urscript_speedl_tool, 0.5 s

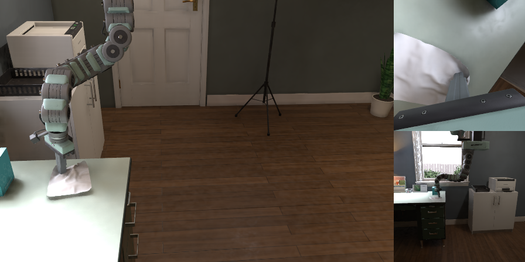R -484 797 1108, -10 99 9, -77 -13 62, 0. Base. Camera 1565, 1 49 87, 100 -2 0

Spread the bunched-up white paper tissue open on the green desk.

speedl(in_tool([0.000, 0.012, 0.007, -0.04, 0.00, -0.03]), a=5)
rq_move(216)
set_base([0.000, 0.000, 0.000])
